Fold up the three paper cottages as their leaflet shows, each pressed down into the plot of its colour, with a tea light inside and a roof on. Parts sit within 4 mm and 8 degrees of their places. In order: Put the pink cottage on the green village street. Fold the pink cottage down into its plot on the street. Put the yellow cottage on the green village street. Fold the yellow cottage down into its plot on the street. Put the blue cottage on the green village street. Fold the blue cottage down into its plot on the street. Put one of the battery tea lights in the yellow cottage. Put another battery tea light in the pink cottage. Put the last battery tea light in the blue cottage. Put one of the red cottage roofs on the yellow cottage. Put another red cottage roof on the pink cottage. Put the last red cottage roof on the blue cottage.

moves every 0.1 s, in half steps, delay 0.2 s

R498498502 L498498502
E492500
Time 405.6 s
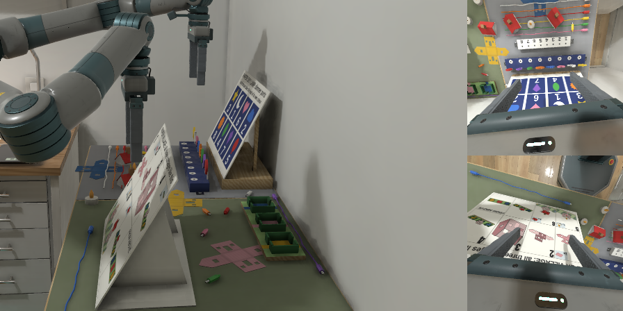C517 R449597559500600500476500597128e417565490 L475582711500600500476500597128e399532745

E471501
E440502
L496498501 E407503
E379503
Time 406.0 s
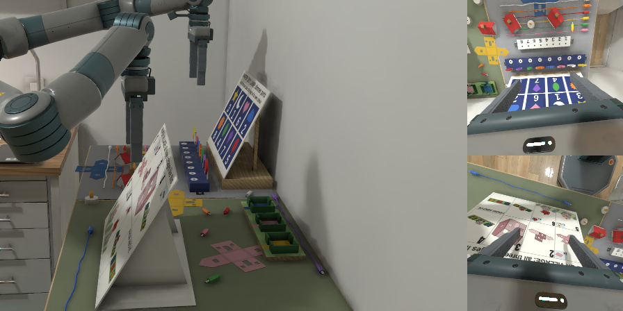C517 R449597559500600500476500597128e417566490 L475582711500600500476500597128e399532745

E360504
E351504
E353504
E366504
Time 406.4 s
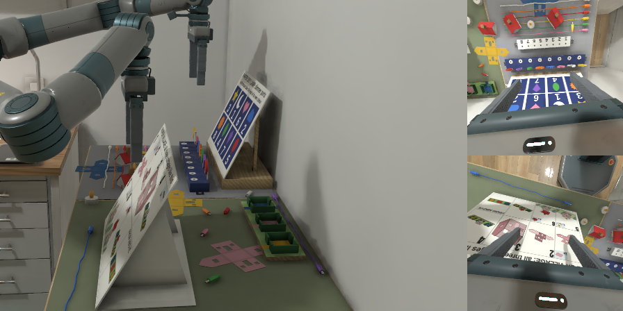C517 R449597559500600500476500597128e417566490 L475582711500600500476500597128e399532745

E390503
E421502
hold
hold
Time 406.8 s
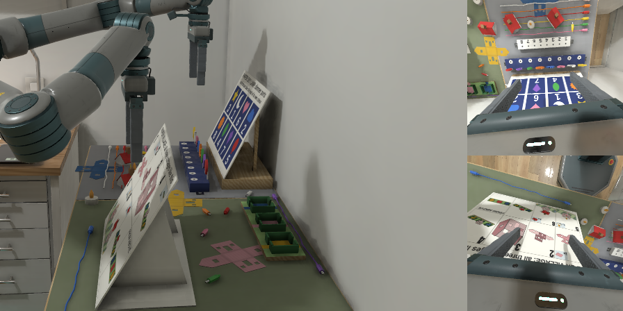C517 R449597559500600500476500597128e417566490 L475582711500600500476500597128e399532745

hold
hold
hold
hold
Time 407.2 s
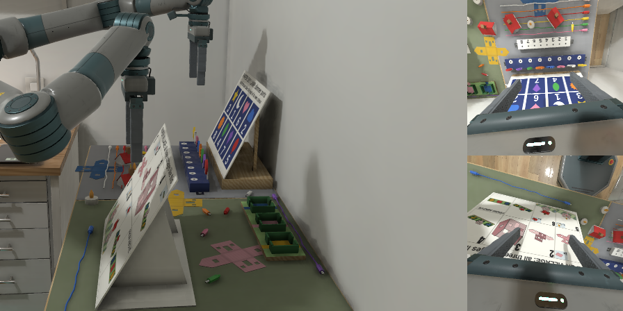C517 R449597559500600500476500597128e417566490 L475582711500600500476500597128e399532745

hold
E503500
E517501
E543501
E574502
E604502
E629502
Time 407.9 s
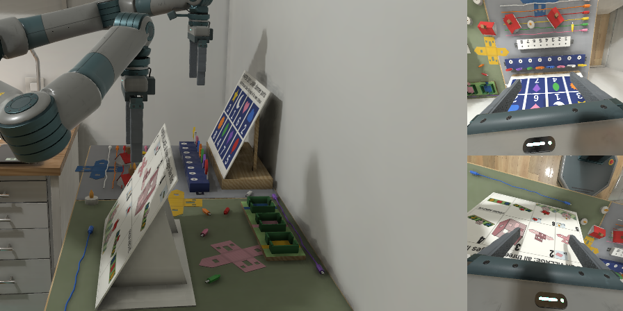C517 R449597559500600500476500597128e417566490 L475582711500600500476500597128e399532745

E647503
E657503
E659503
E652503
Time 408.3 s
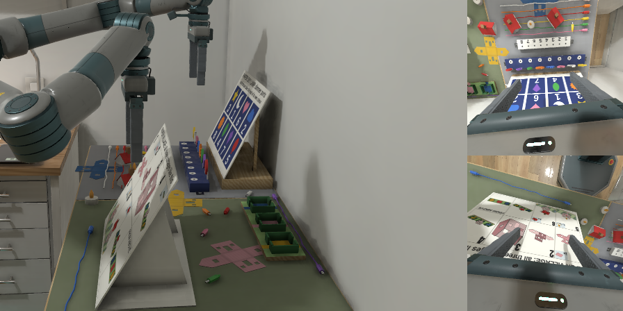C517 R449597559500600500476500597128e417566490 L475582711500600500476500597128e399532745

E636503
E613502
E583501
E550501
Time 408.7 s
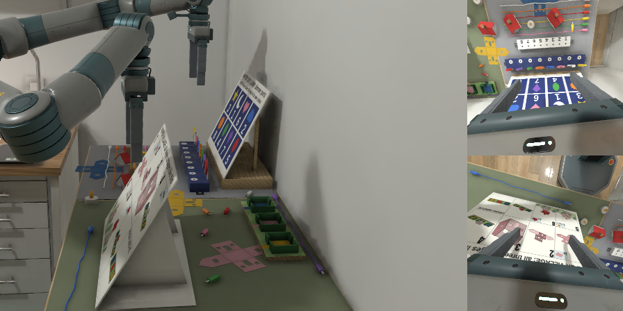C517 R449597559500600500476500597128e417566490 L475582711500600500476500597128e399532745

hold
hold
hold
hold
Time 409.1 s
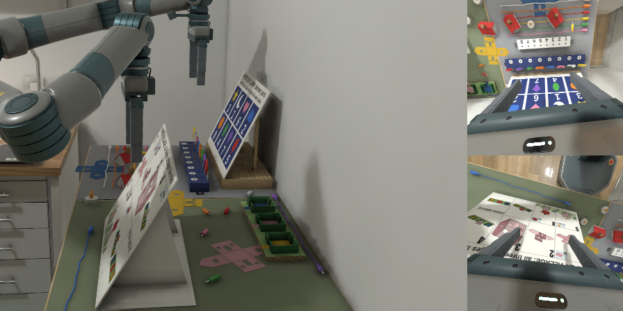C517 R449597559500600500476500597128e417566490 L475582711500600500476500597128e399532745

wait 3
R497492501 L497494501
R497482501e503486504 L497482501e505486496
R497466501e503470504 L497468501e505472496
R496452503e503454504 L497452501e505456496
R496440503e504444505 L495440502e503446495
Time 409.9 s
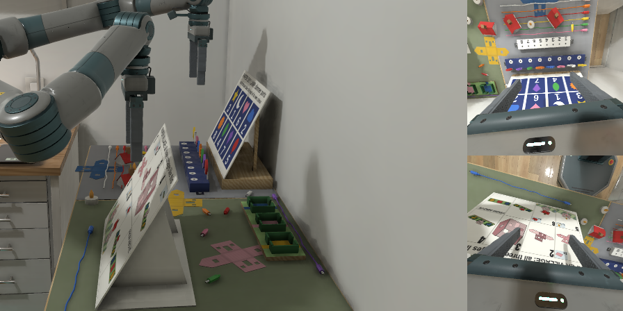C517 R449596559500600500476500597128e417565490 L475581711500600500476500597128e399531745

R497430501e506442506 L496430503e504440493
R497430501e506442506 L497430501e504440493
R497432501e506442506 L497432501e504440493
R496440503e504444505 L497440501e505444496
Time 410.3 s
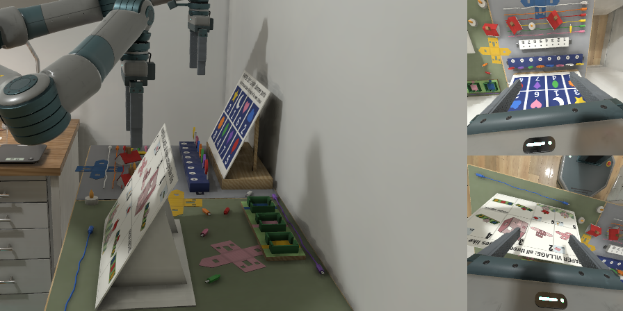C517 R449589559500600500476500597128e417556490 L475574711500600500476500597128e399523745

R496440503e504442505 L497440501e505444496
R496440503e503442504 L497442501e505444496
R497438501e503442504 L497438501e505442496
R497436501e503442504 L496438503e505442496
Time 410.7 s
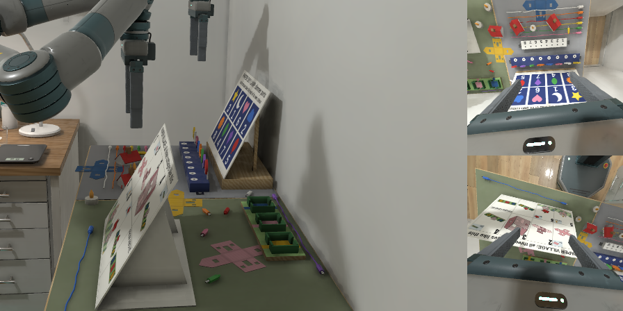C517 R449577559500600500476500597128e417547490 L475562711500600500476500597128e399513745

R497436501e503442504 L496438503e505442496
R497436501e504440505 L496438503e505442496
R496436503e504440505 L497438501e505442496
R496440503e503442504 L497440501e505442496
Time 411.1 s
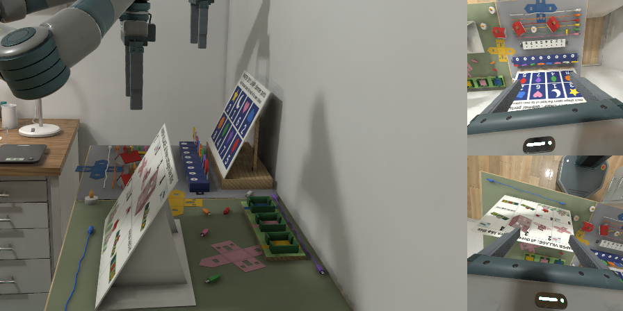C517 R449567559500600500476500597128e417537490 L475552711500600500476500597128e399503745

R496446503e502444501 L496446500e504446497
R497458501e500454500 L496458500e504456497
R497472501 L496472503
L496486503
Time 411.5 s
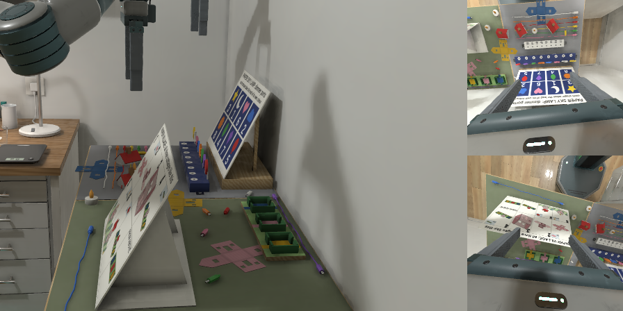C517 R449559559500600500476500597128e417527490 L475543711500600500476500597128e399493745

hold
hold
hold
hold
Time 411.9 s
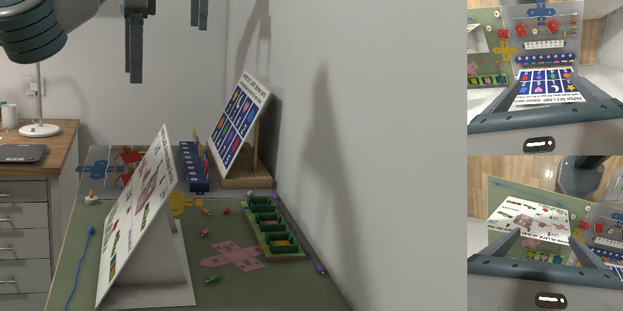C517 R449555559500600500476500597128e417523490 L475539711500600500476500597128e399490745

L488502493
L479510484500500500494
L463522471
L450532462500500500491
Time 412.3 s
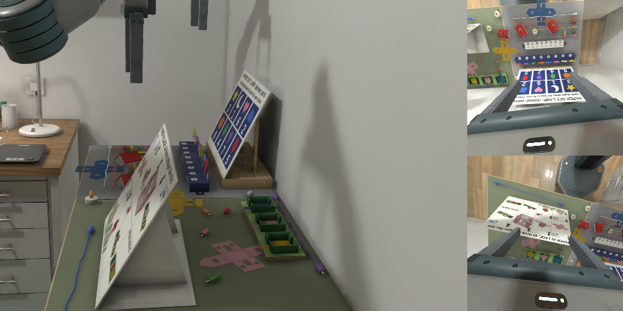C517 R449555559500600500476500597128e417523490 L475539711500600500476500597128e399490745

L434542449
L424552439498500499494
L415558434
L412560431497500501495
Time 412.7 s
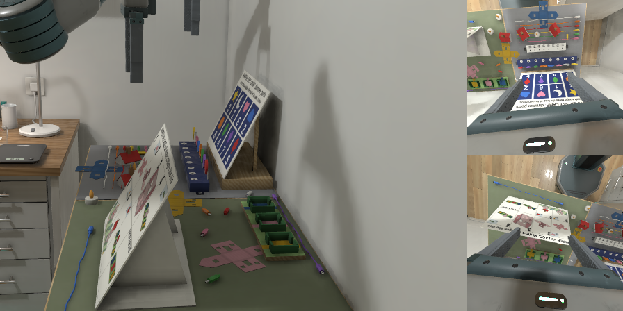C517 R449555559500600500476500597128e417523490 L468544705500600501476499597117e397492749

L413560429e496524512
L415558425499500502496
L423554432
L431548443
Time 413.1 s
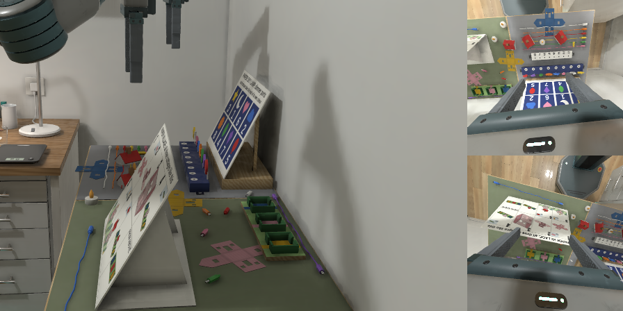C517 R449554559500600500476500597128e417523490 L455554694501600501476500597106e394497753

L446538457
L460526469
L474514484
L486504492497502501503
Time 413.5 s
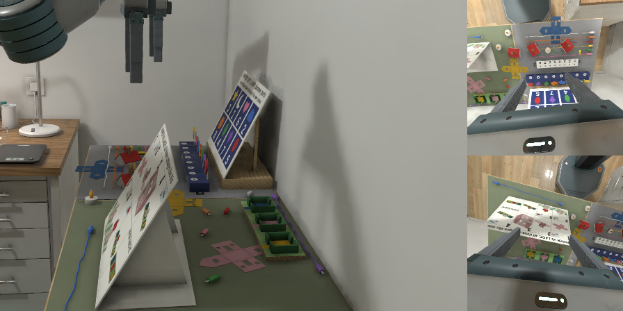C517 R449555559500600500476500597128e417523490 L444562684501600501476499597102e395500753

hold
L496498500498500499495
hold
hold
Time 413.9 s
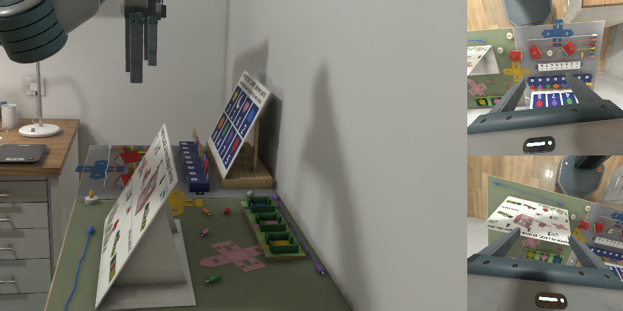C517 R449555559500600500476500597128e417523490 L441564682500600500477500597105e395501753

L497498501500500500500
hold
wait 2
L496498503
L494498503
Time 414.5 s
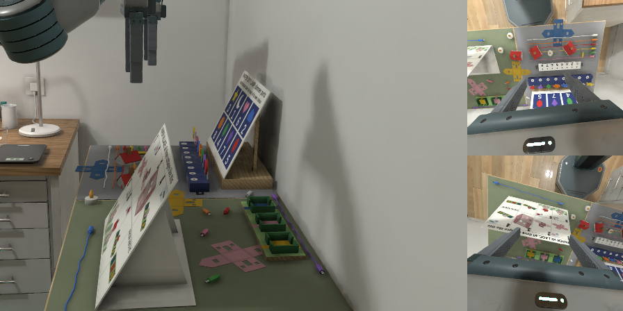C517 R449554559500600500476500597128e417523490 L441564681500600500476500597100e395501753

hold
hold
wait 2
B501498500
B503491499
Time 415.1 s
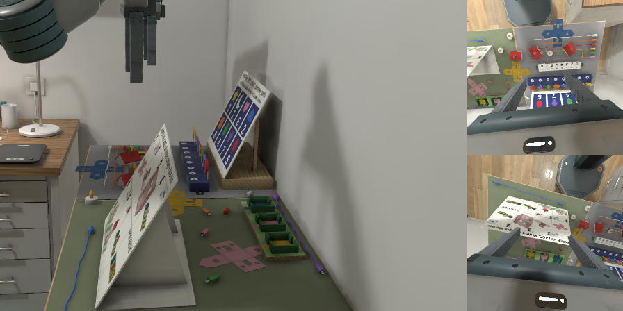C517 R449554559500600500476500597128e417523490 L441564682500600500476500597100e395501753

B505481497
L501498494 B508470496
B512461495
B514454494
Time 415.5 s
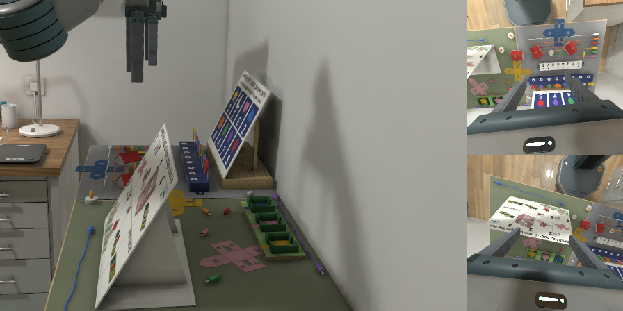C517 R450554556500600500476500597128e419523486 L443564679501600499477501597100e397501750

B515447492
B517442492
B518439492
B518437491
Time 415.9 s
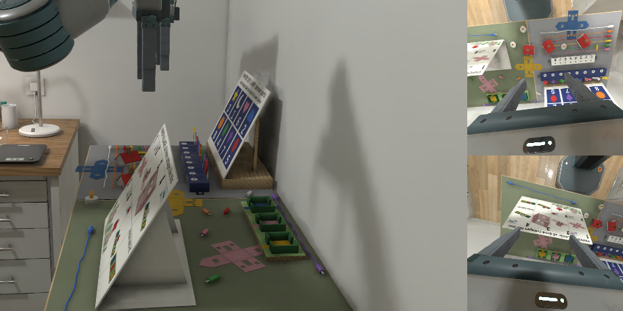C517 R459555538500600500478500598128e426523466 L453564661500600500478500598100e410501730

B518436491
B518437491
B517440491
B516445492
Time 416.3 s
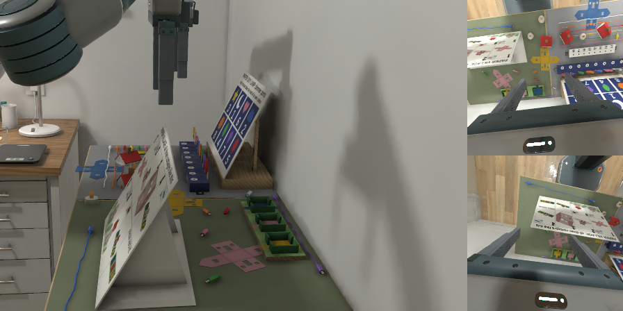C517 R472554506500600500481500598128e436523438 L470564629500600500481500598100e427501703

B514452493
B512459494
B510467496
B507477497
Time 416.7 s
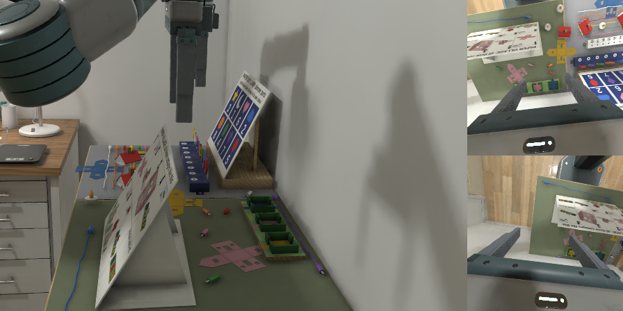C517 R482555479500600501483499599128e444523413 L483564602500600500484500599100e442501678

B504487498
hold
hold
hold
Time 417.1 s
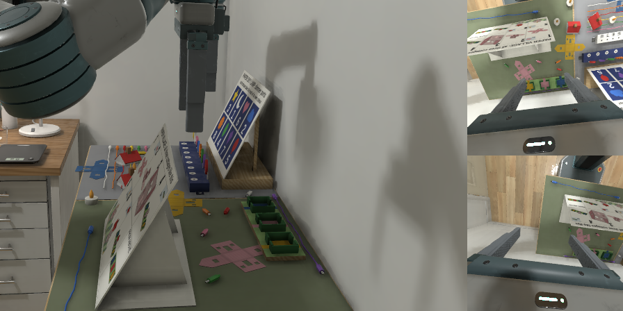C517 R486555468500600501484499599128e448523402 L488564590500600500485500599100e448501667

hold
hold
hold
hold
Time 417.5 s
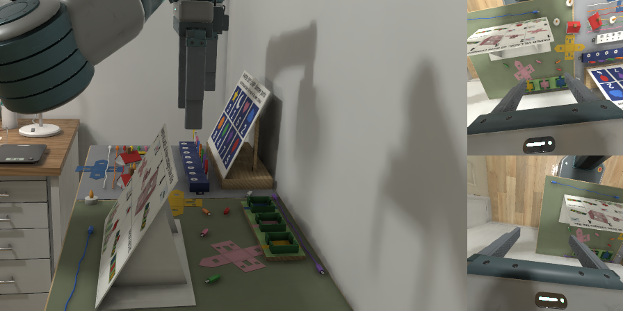C517 R485554469500600500484500599128e448523402 L487564592500600500485500599100e448501667

hold
hold
L502508501
L508518492500502500503
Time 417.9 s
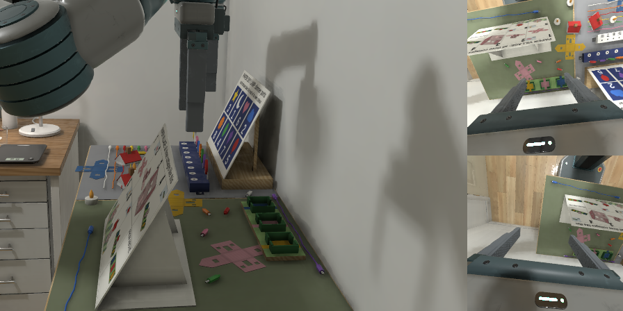C517 R486555468500600500484500599128e448523402 L488564591500600500485500599100e448501666

L518538488500506500500
L527552483500508500493
L535572480500510500500
L540586478500512500497
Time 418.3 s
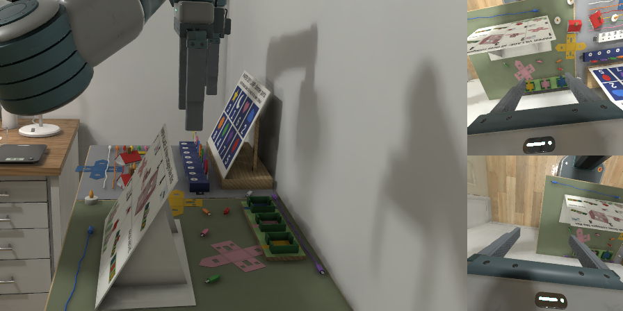C517 R486554468500600500484500599128e448523402 L489567590500600500486500599103e449502665

L543594475500514500500
L544596473501514498500
L543596471499514497500
L543598471499514497495
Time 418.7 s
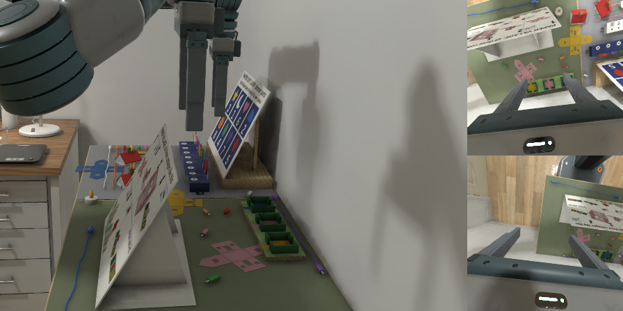C517 R486554468500600500484500599128e448523402 L495578587499600500491500600093e453510660

L537600470499516497500
L530602471501518498500
L520604474501520498500
L510606476501522498495
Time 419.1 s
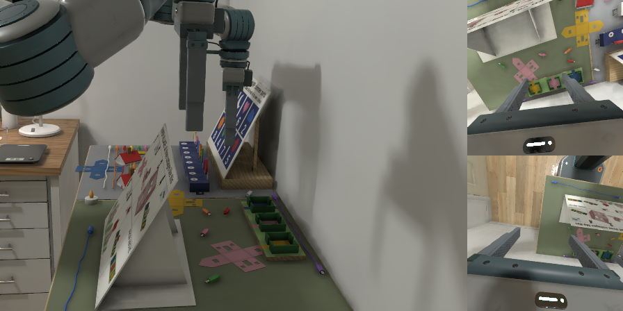C517 R486554468500600500484500599128e448523402 L503596581499600500500500600088e457520653

L505608478499524497500
L502608481499526497500
L502598486499524497500
L501584487498520499497
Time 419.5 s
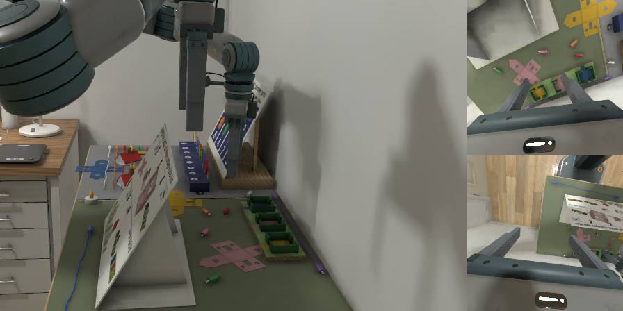C517 R486555468500600500484500599128e448523402 L506614577499600501512500599083e459530646

L500564489498516499500
L499544491500512500500
L498526495
hold
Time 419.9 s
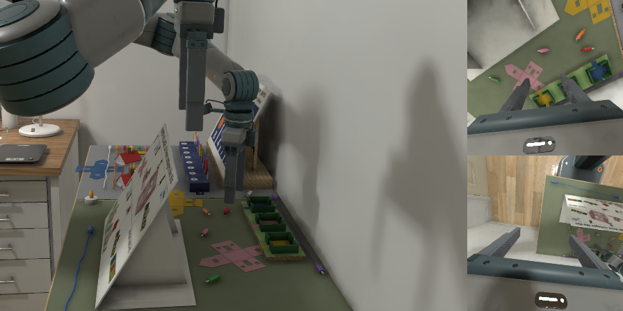C517 R486554468500600500484500599128e448523402 L507628574499600500524500597080e459539642

hold
hold
hold
L497500501499504497500
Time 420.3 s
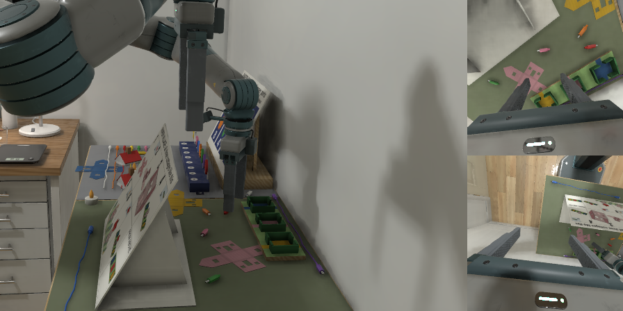C517 R486554468500600500484500599128e448523402 L507632574500600500528500596080e459541640

L496504498499508497503
L493508495500514500500
L493512491500520500495
L491516485500526500500
L489520485500532500496
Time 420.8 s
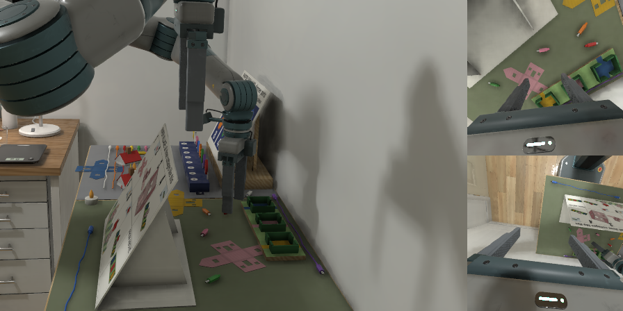C517 R486554468500600500484500599128e448523402 L507633573500600500532500595083e459541640

L488524482500534500500
L488524482498536499500
L488524482499536497500
L489524485501536498497
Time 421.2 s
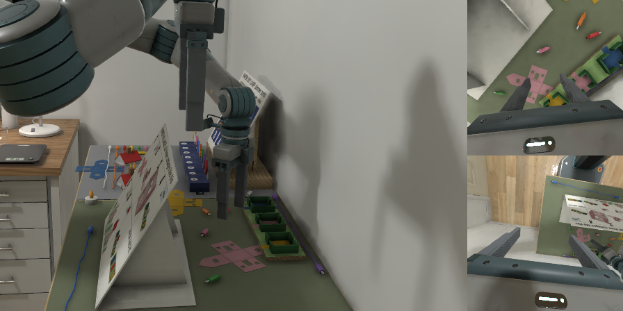C517 R486555468500600500484500599128e448523402 L505636571500600500546500589077e460542638

L490526483501536498507
L492528483500538500500
L492534483500538500500
L491538485500536500500
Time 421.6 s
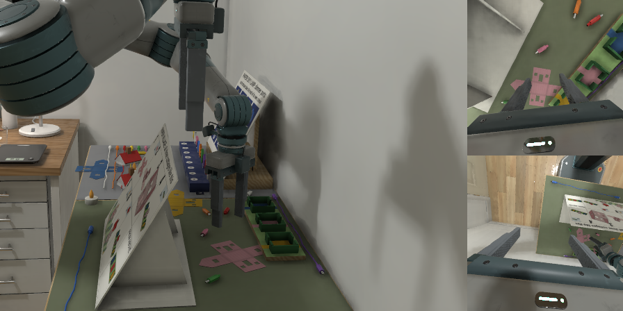C517 R486554468500600500484500599128e448523402 L504641567501600500565499576074e460544636

L492542488498532499500
L491540490498528499503e503512477
L489534489498524499500e517474466
L493526495501518498495e530436456
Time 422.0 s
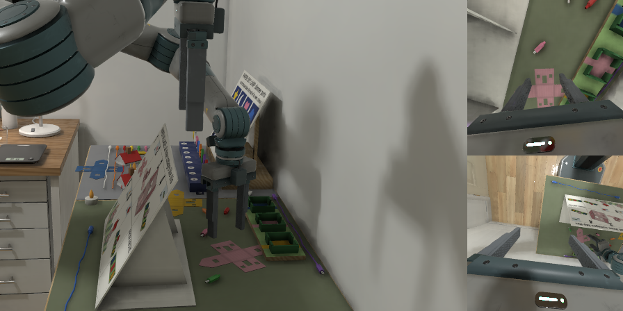C517 R486555468500600500484500599128e448523402 L503647565500600500579500561077e460548632

L499512502e527436462
hold
L499500506
hold
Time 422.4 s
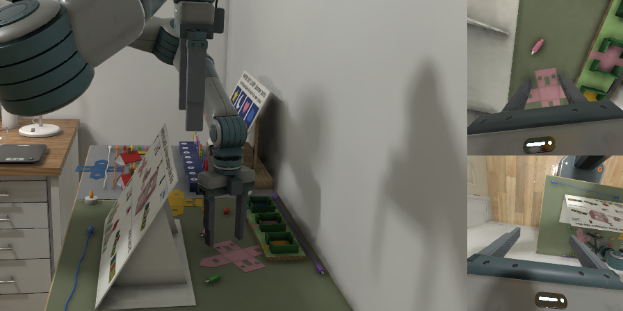C517 R486555468500600500484500599128e448523402 L502652563501600500585499553072e463541627

L498498504
hold
hold
hold
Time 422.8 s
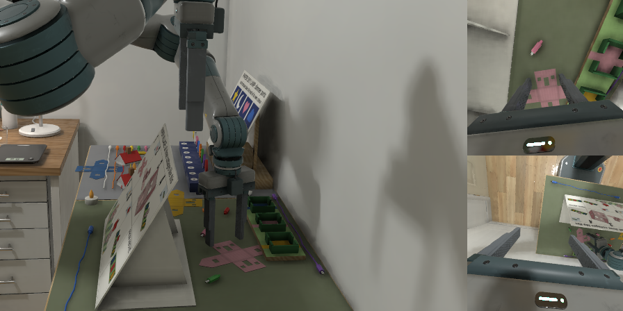C517 R486554468500600500484500599128e448523402 L502652564501600500585499553072e464539626

Le503496493
L497500501e505492489
Le507484483
L497502503500500500503e509482480
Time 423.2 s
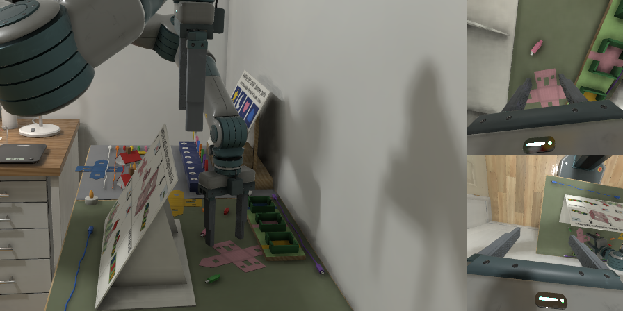C517 R486555468500600500484500599128e448523402 L503652564501600500585499553072e464539626

L498502504
L498500504500500500495
L499502502
L498502504
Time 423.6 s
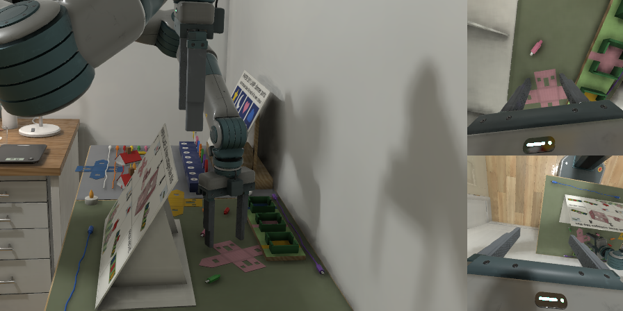C517 R486555468500600500484500599128e448523402 L503653564501600500585499553075e465535624

L498502504
L498500504500498500500
hold
hold
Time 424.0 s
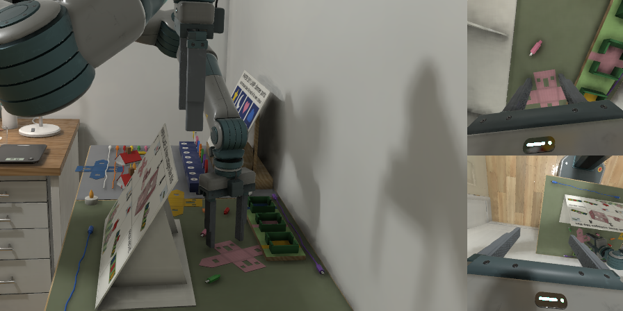C517 R486554468500600500484500599128e448523402 L503653565501600500585499553070e466535624

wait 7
L497500501
L497500501500498500500
L497500501500496500500
L497500501500494500500
L498502499500494500500
